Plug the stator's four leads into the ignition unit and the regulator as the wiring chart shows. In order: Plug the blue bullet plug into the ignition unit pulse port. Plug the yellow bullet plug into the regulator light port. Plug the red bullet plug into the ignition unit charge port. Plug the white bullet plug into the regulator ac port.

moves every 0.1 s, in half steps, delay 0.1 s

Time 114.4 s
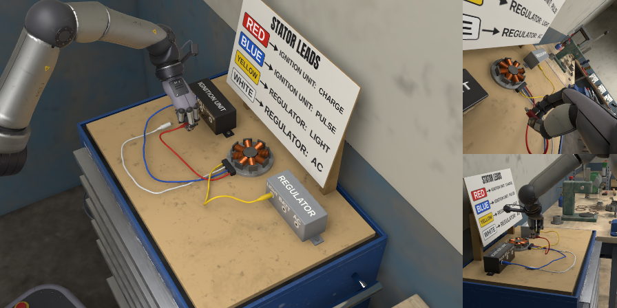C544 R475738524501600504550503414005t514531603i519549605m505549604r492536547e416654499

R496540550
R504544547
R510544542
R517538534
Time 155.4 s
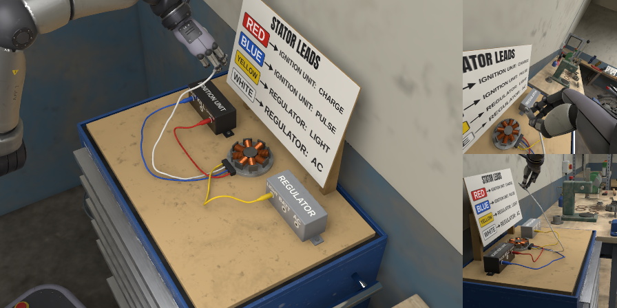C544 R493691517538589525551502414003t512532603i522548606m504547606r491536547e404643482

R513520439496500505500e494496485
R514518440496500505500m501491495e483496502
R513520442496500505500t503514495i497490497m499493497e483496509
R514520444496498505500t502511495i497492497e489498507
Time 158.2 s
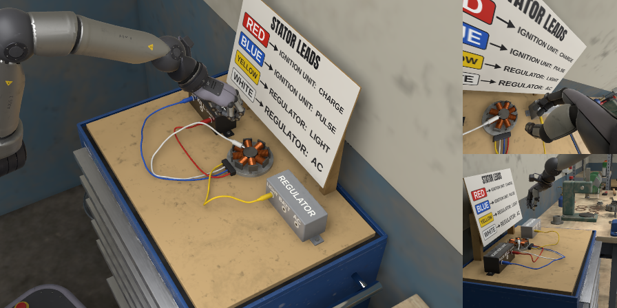C544 R497716509507597522597499474022t512522604i520557605m505556605r492534556e407644474

R501530521491456505500
R501530521490454503500
R502530520493454499500
R502530520494454498500
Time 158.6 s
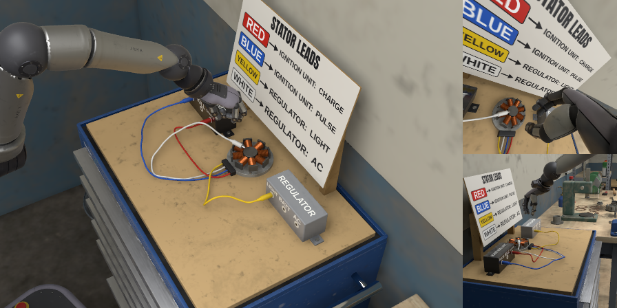C544 R497721512499598517600501499022t512522604i520557605m505556605r492534556e413647468

R502528520494456498500
R504526521492456497500
R504526521494456495500
R505524522494454495500
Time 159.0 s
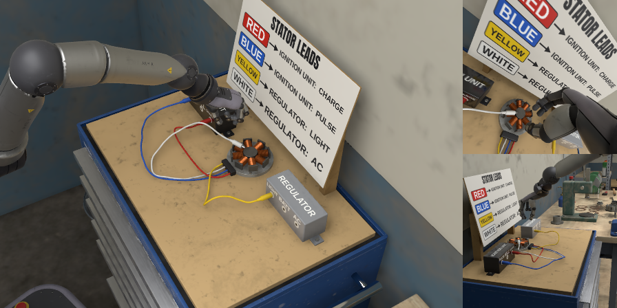C544 R498726516496599513597501524022t512522604i520557605m505556605r492534556e420651462

R505524522495454496500
R507526521494454498500
R507526521494456498500
R508528519492456497500
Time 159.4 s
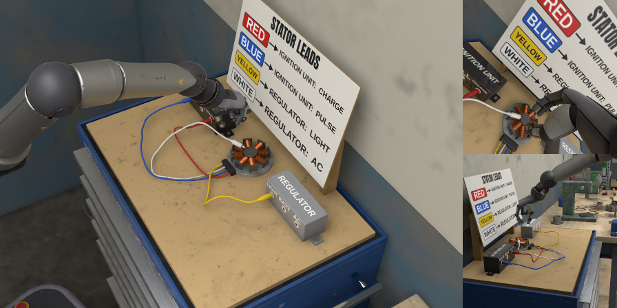C544 R498730519496600508588500547022t512522604i520557605m505556605r492534556e427658456

R508528519494456495500
R508532516494456495500
R509534515495456496500
R510538513495462496500
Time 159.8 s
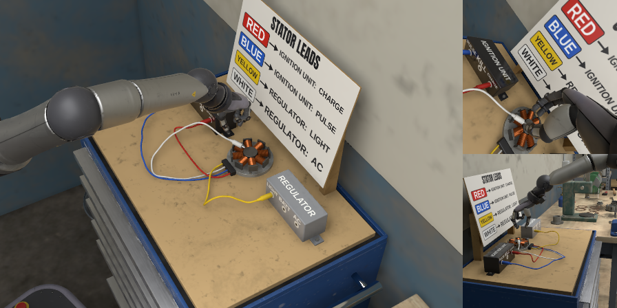C544 R499735522496600503574501567022t512522604i520557605m505556605r492534556e434667451

R510542510497474498500
R508544509498486499500
R507542508
R506534505500498500500
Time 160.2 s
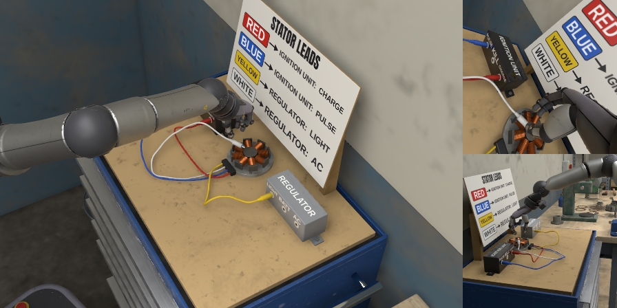C544 R501742524497600500562502579022t512522604i520557605m505556605r492534556e439675451

R505526504
hold
R499508502
hold
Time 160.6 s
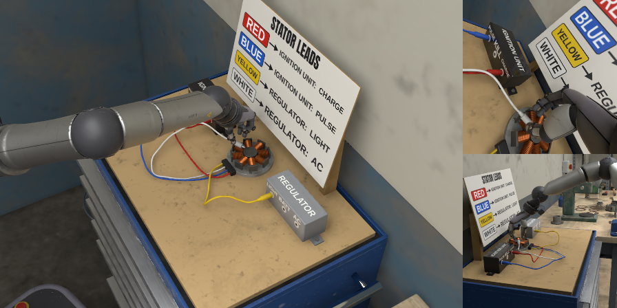C544 R502747525497600500561502579022t512522604i520557605m505556605r492534556e441677452

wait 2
Rt500501500i500498500m500498500
R497500500t500503500
R497504500t500500501m500499500
R497508500t500504499i499497499m500498499
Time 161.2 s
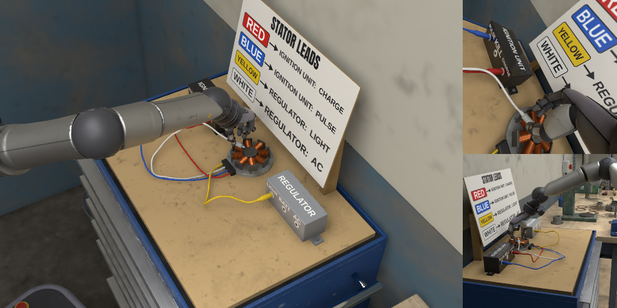C544 R502747525497600500561502579019t513524604i520555606m505555605r492534556e441677452

R496510499t500500501i500499500m501500500
R497510500t500501500m500500501
R497508500t500499500i500501500m500501500
R497508500
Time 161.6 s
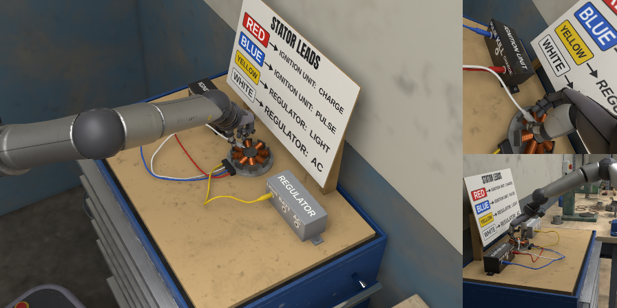C544 R502749525497600500561502579017t512524605i520554605m506555606r492534556e441678452

R497506500
R497506500
R497504500
R497504500
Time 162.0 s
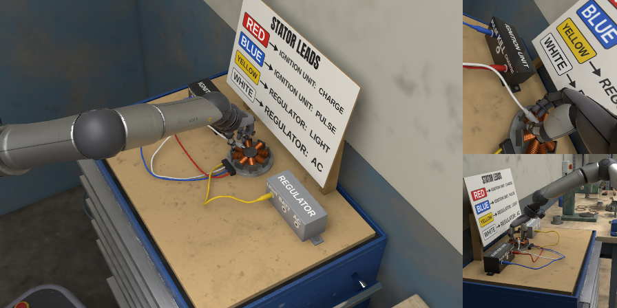C544 R502750525497600500561502579018t512524604i520555605m505555605r492534556e441678453

Re502508494
hold
hold
hold
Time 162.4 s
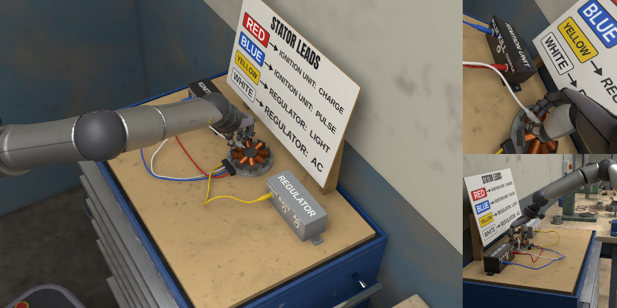C544 R502751525497600500561502579018t512524604i520555605m505555605r492534556e441679452

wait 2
Rt500504500i500496500m500496500
hold
Rt500504500i500496500
Rt500504500i500496500m500496500
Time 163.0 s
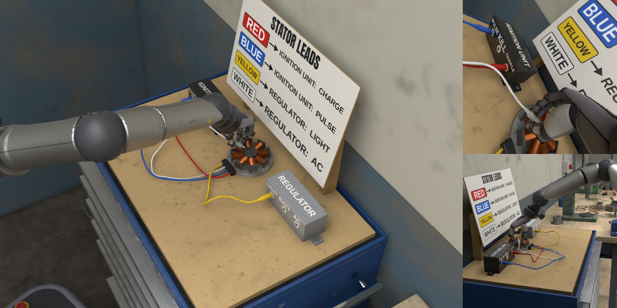C544 R502751525497600500561502579013t513526604i520552605m505552605r492534556e442679452

Rt500504500i500496500m500496500
Rt500504500i500496500m500496500
Rt500504499i500499500m500499500
Rt501510496i499496498m500497498r500500498
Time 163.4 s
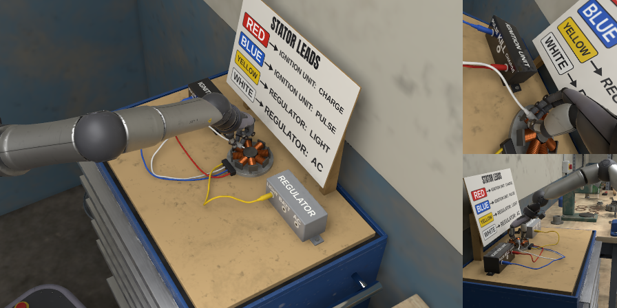C544 R502751525497600500561502579008t513529605i520549606m505549605r492534556e442679452

Rt502516493i498493497m499494496
Rm499493496r500500497
Rt502515494i499491497m499492496
Ri499491497m500492497r500500498
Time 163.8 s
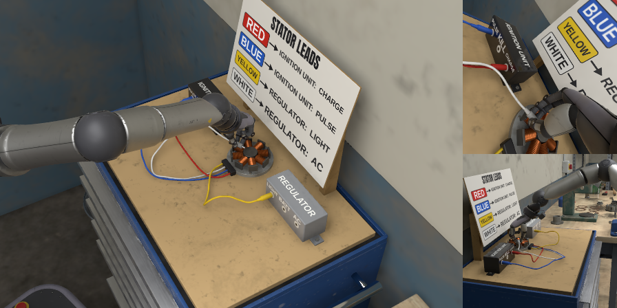C544 R502751525497600500561502579005t513531603i519549605m505549605r492534554e442679452

Rt501514495r500500498
Rr500500498
hold
Rr500500498
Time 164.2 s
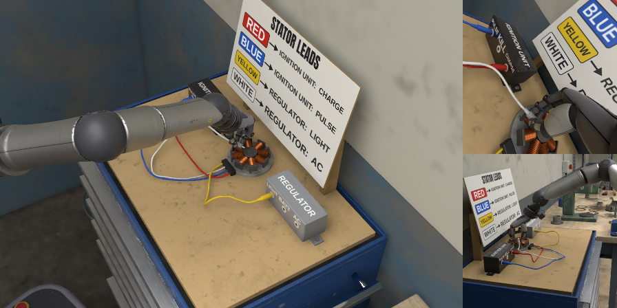C544 R502751525497600500561502579005t513531604i520548605m505549605r492534551e442679452

hold
hold
Rr500501498
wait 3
R497500500t502513496i499493498m499494497r499501499
R497504500t501510497i499495498m499495498
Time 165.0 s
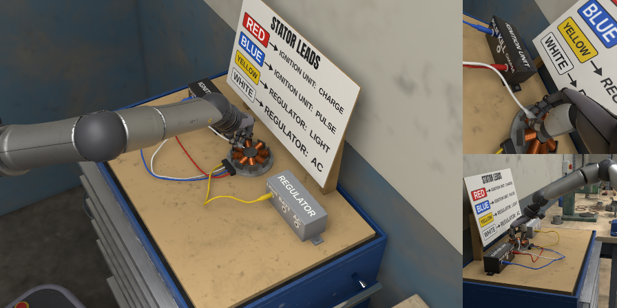C544 R502751525497600500561502579005t513530604i520548605m506549605r492535548e442679452

R497508500t501508498i499496498m500496498
R497510500t501507498
R499510502t501507498i499496499m500497499
Rt501506498i500497499
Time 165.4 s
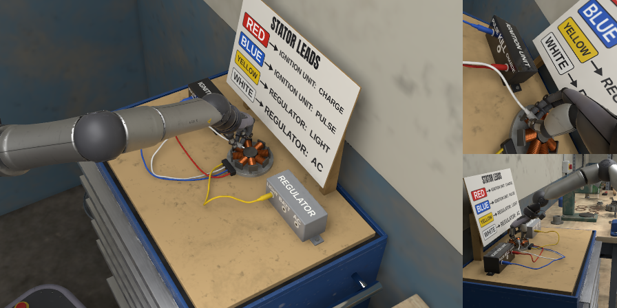C544 R502751525497600501561501579006t512530604i520549605m506549605r491536547e442679452

hold
R500510500m500497499r500500501
Rt501506499
Rm500498499
Rt501505499
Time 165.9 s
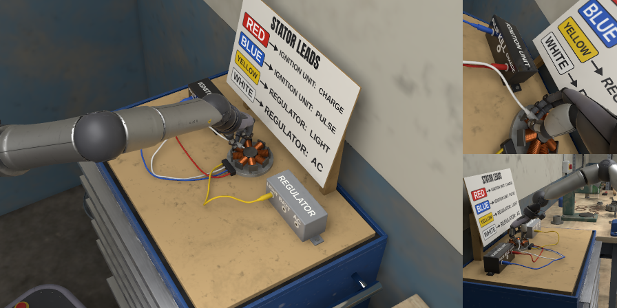C544 R502751525497600501561501579007t513529604i520548605m505549605r491536548e442679452

Rr501499501
hold
R497510500i499498500
hold
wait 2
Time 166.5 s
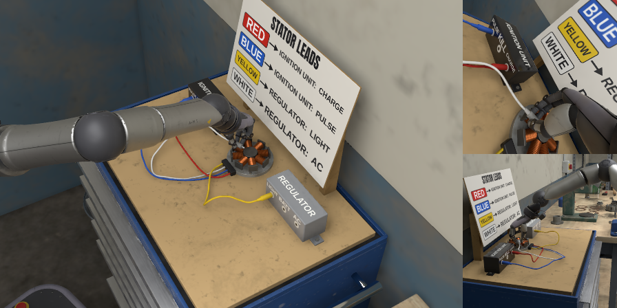C544 R502751525497600501561501579007t512529604i520549605m505549605r492535549e442679452

Rt501508498i499496499m500497499
R500512500t502513496i499493498m499494498
Rt502516494i499491497m499493497r499501499
hold
hold
Rm500493497r500500499
hold
R499514502
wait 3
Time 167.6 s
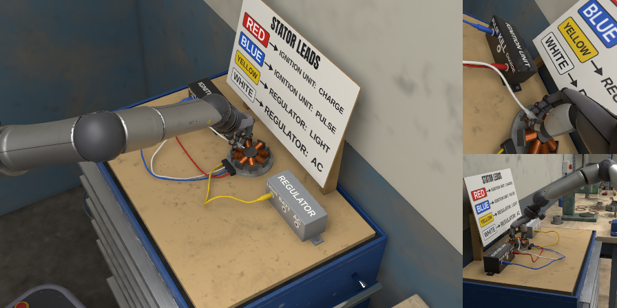C544 R502751525498600501561501579006t512530604i520548605m505548604r491536547e442679452

hold
R499502502
hold
R499496502
R497490500
R497484500
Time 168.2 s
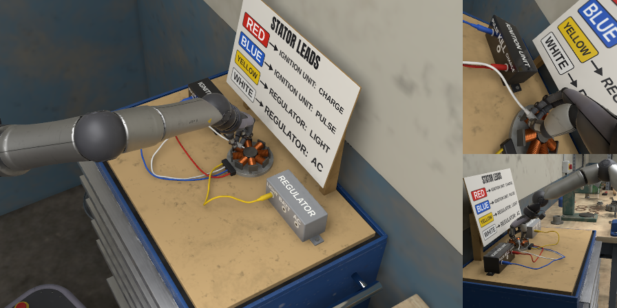C544 R502751525497600500561502579006t512530604i520548605m505548604r491536547e442679452

R497476500
R496474499
R494474498
R492478497
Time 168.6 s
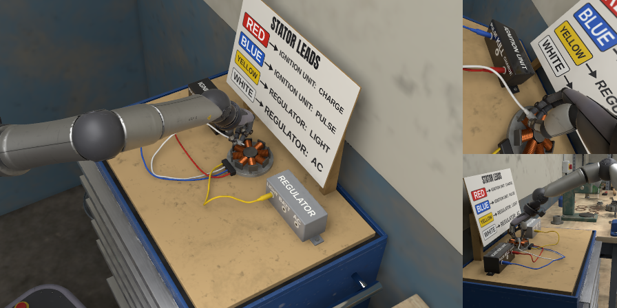C544 R502748525497600500561502579006t512530604i520548605m505549605r491536547e441678452

R492482497499500502500
R494486498
R496488499
hold
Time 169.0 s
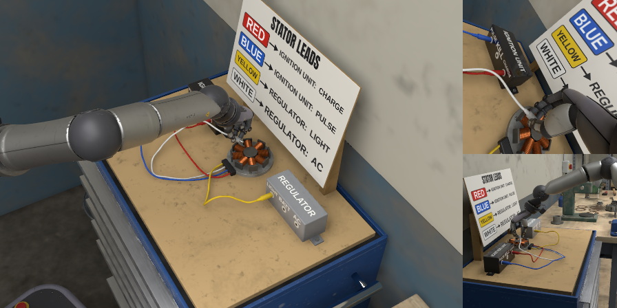C544 R501745524496600500561502579006t512530604i520548605m505549605r491536547e440677451

hold
hold
R497498500t503516494i498491496m500494497
hold
hold
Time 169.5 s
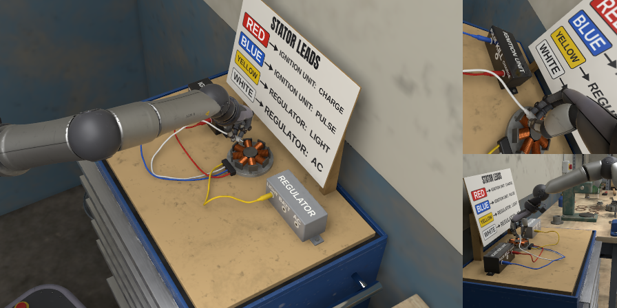C544 R501745524496600500561502579006t512530604i520548605m505549605r491536547e440677450

R496488499500496500500t503518493i498491496m499493497
R492476497500490500500
R488460496501482498500i498490496
R483448492501474498500m500492497
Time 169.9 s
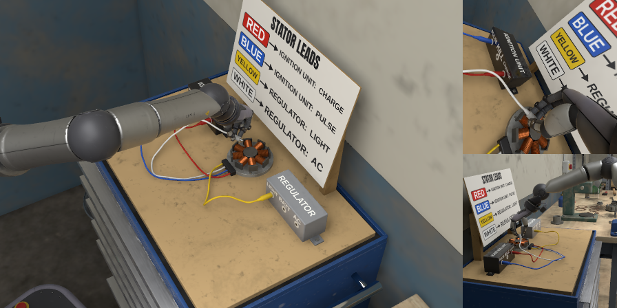C544 R500743524496600500559503580005t513530604i520548605m505549605r491536547e440677450

R482442491500470500500
R480440489500468500500
R480442489500468500500
R480446489500468500500
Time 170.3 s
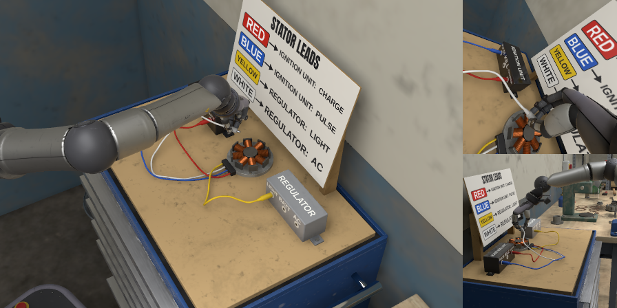C544 R498735522497600500547502588005t513530604i521548605m506548605r491536547e439679445

R480448487500468500500
R481452482500466500500
R484454475500466500500
R489458466500466500500
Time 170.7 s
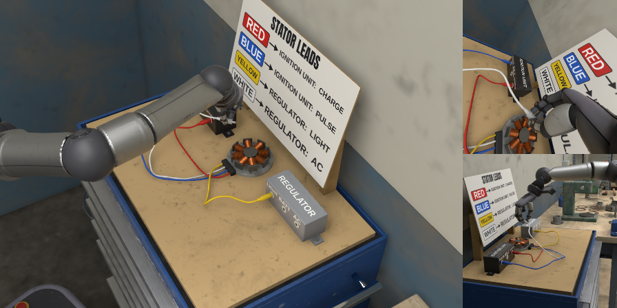C544 R495727520497600499531502595005t513530604i521548605m506548605r491536547e438681442

R494460457500464500500e504528485
R496464451500464500500e507534485
R499470450500468500500e507534488
R498476455499474502500e507532491
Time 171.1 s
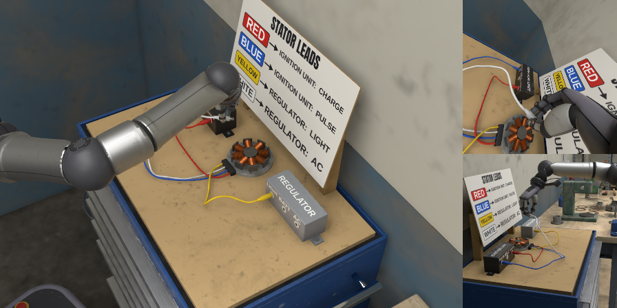C544 R493721514497600499511501599005t513530604i521548605m506548605r491536547e438685440

R499482466499482502500
R497488475499486502500
hold
hold
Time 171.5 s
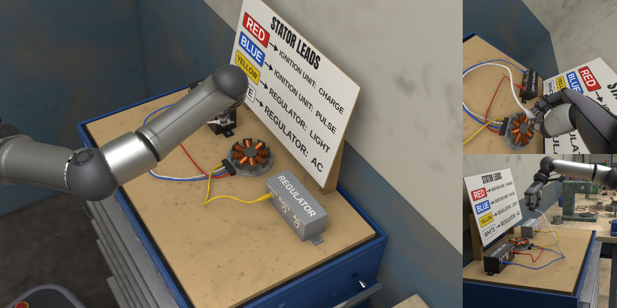C544 R493717507497600498499502600005t513530604i521548605m506548605r491536547e439689438

hold
hold
R500500490498498499500
R502502478498496499500e501518493
R505508461500494500500e503534487
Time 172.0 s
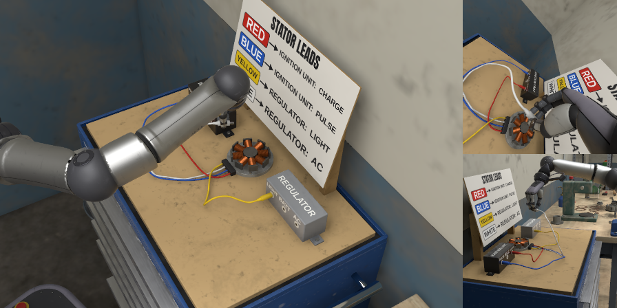C544 R493717506497600498497502600005t513530604i521548605m506548605r491536547e439689438

R510512449500492500500e501538486
R513516439500490500500e501538486
R514518437500488500500
R513522439500488500500
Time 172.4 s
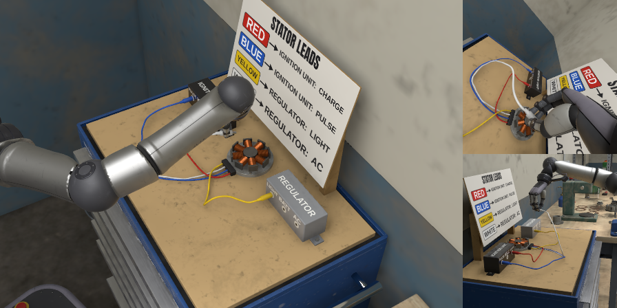C544 R494719499497600498493502600005t513530604i521548605m506548605r491536547e439694436

R512524440500488500500
R513526442500488500500
R513528442498488499500
R514528444498488499500
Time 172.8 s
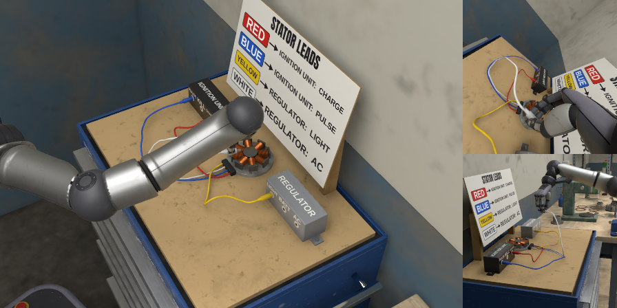C544 R496723489497600498486501599005t513530604i521548605m506548605r491536547e439698434

R514530447498490499500
R513532449500492500500
R514536450
R514538450500496500500
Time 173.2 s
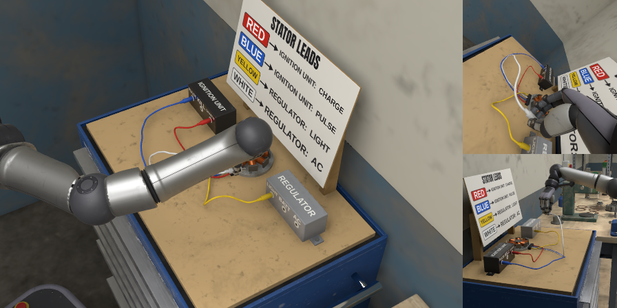C544 R499728480498600498480502598005t513530604i521548605m506548605r491536547e439700434

R514542450
R513544452
R512546453498498499500
R512550456
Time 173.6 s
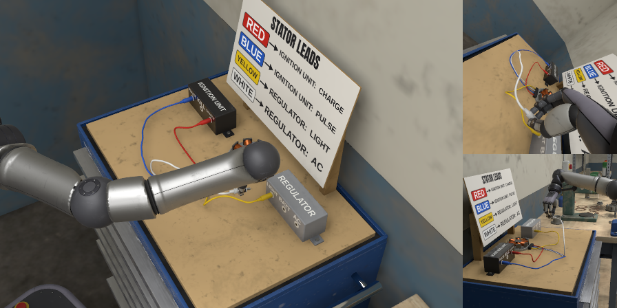C544 R501735472498600498479501598005t513530604i521548605m506548605r491536547e439701434

R511552457498498499500
R510554462
R509554466500498500500
R510554472500498500500
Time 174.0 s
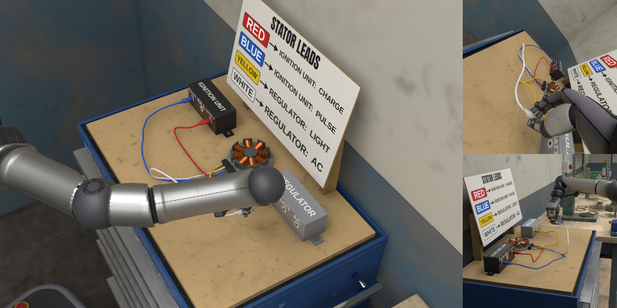C544 R503743464498600498478502597005t513530604i521548605m506548605r491536547e440703434

R507556478t503518493i497490496m499492495
R504552482
R503546487
R500534490
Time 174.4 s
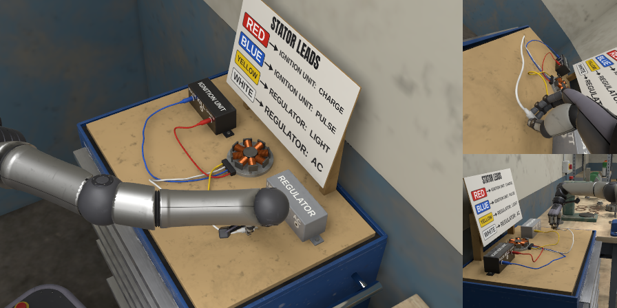C544 R505752460498600498477501597005t513530604i520548605m506548604r491536547e442703437

R499524494
R498514499
hold
hold
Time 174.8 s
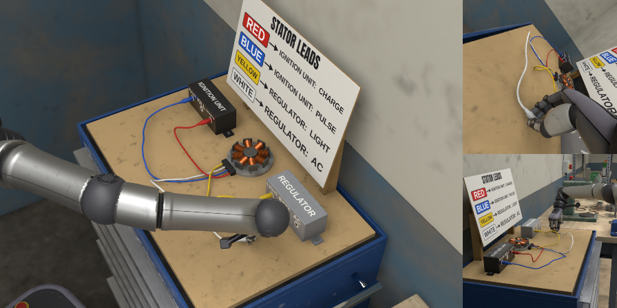C544 R505757459498600498477501597005t514530604i519548605m506547604r491536547e442704438

hold
Rt502518493m499494497
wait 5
R496498502
R496502502
R496504502
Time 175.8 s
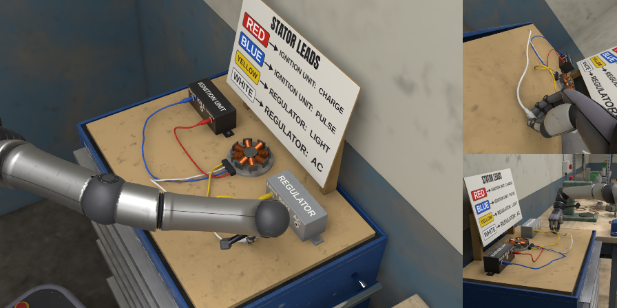C544 R505757459498600498477502597005t514530604i519548605m505548604r491536547e442704438

R497506500t501518493
R497506500
hold
R496502502
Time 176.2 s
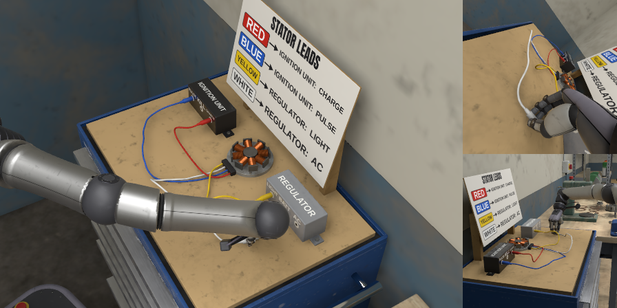C544 R505758459498600498477502597005t513530604i519548605m505548604r491536547e443705438

hold
hold
hold
R499498502
hold
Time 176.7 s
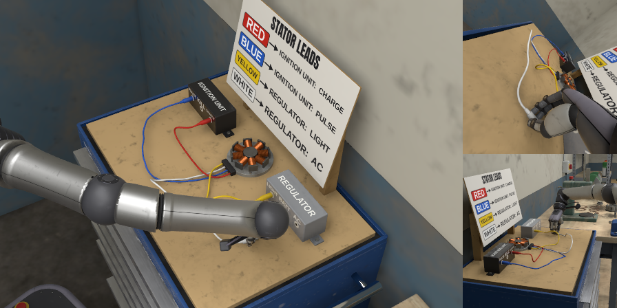C544 R505758459498600498477502597005t513530604i519548605m505548604r491536547e442705438

hold
hold
Rt500516494i499491496m500495498
Rt500507498i499496499m500498499
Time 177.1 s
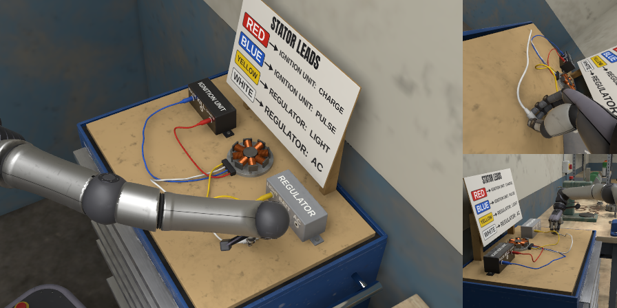C544 R505758459498600498477502597005t513530604i519548605m505548604r491536547e443704439

Rt500499500i500501500m500501500
Rt500498500i500502500m500502500
R496500502t500497500i500503500m500503500
Rt500497500i500504500m500504500
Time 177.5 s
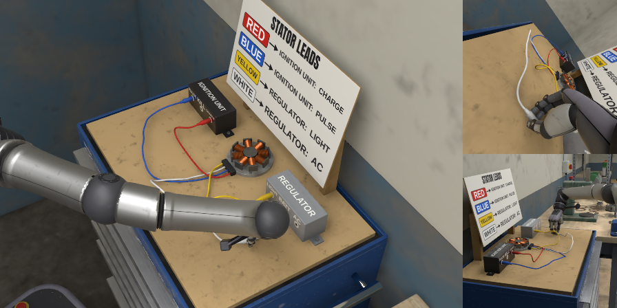C544 R505758459498600498477502597009t513528604i520550605m505550604r491536547e443704439

Rm500502500
hold
hold
Rt500499500m500501500r500499502
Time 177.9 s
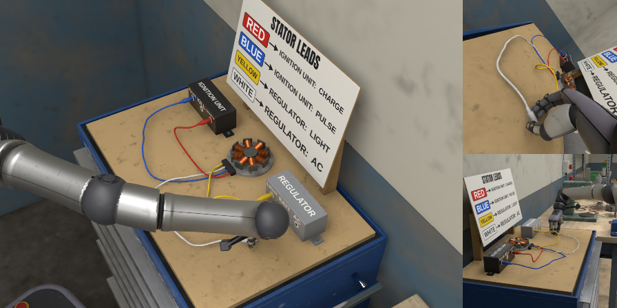C544 R505759459498600498477502597015t513525604i519553605m505552604r491536547e442705438

Ri500501500r500499504
Rm500502501r500499504
Rt500499500r500499505
Rr500499504
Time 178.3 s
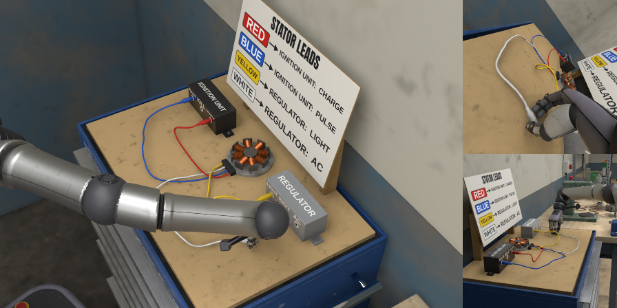C544 R505759459498600498477502597017t513525604i519554605m505554605r491535551e442705438

Rr500499504
hold
hold
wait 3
R496492502500502500500t500498500i500502500m500503500
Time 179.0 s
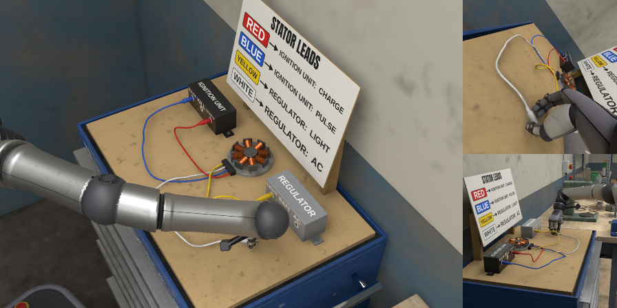C544 R505759459498600498477502597017t512524604i520554605m505554605r491533555e442705438

R496486502500504500500
R497478500500508500500
R496472499498514499500
R496472499498524499500
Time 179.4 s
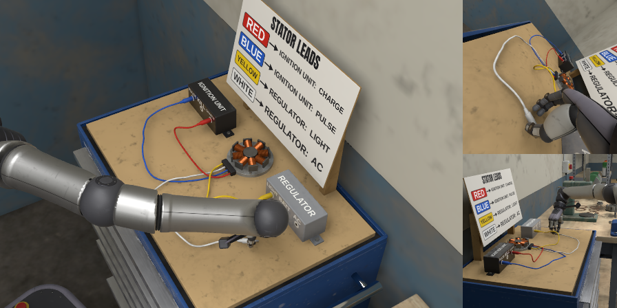C544 R505757459498600498479502598021t512522604i520556605m505557605r491533555e442704437

R496476502500534500500
R496482502500542500500
R498484503500546500500
R498486503500548500500
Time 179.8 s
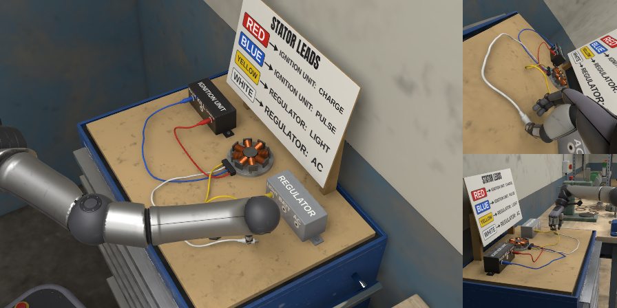C544 R505753459497600498497502600022t512522604i520556605m505557605r491533555e437709430

R498488503500550500500
R496490502500552500500
R497492500501552498500
R497494500501550498500
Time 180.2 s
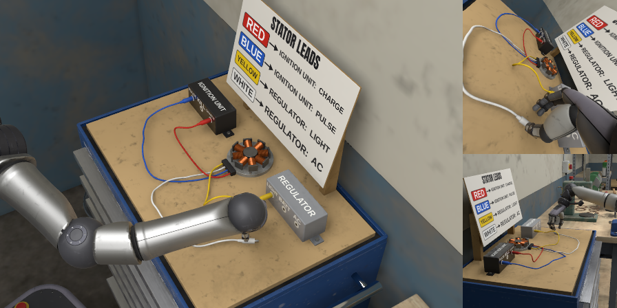C544 R506752460497600499525502597022t512522604i520556605m505557605r491533555e432719425

R499496502500550500500
R499496502500550500500
R499494502498550499500
R499496502500550500500
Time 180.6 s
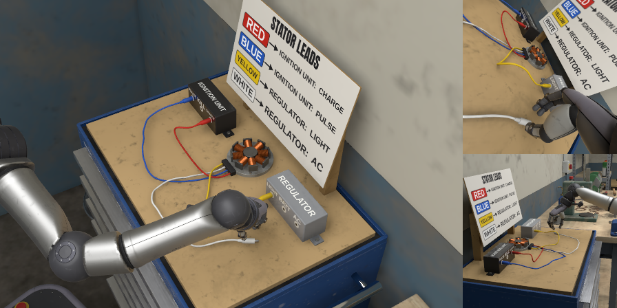C544 R507751459497600500550502586022t512522604i520556605m505557605r491533555e427725422

R499496502501550498500e477526490
R499496502501550498500
R499496502500550500500
R499496502500550500500
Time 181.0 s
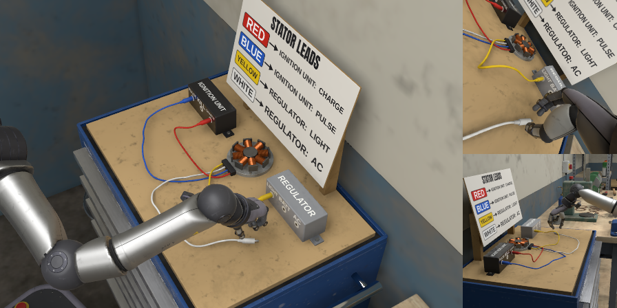C544 R507751459497600501572502569022t512522604i520556605m505557605r491533555e424729420

R499498502500550500500
R497498500500550500500
R499498502500550500500
R499498502500550500500
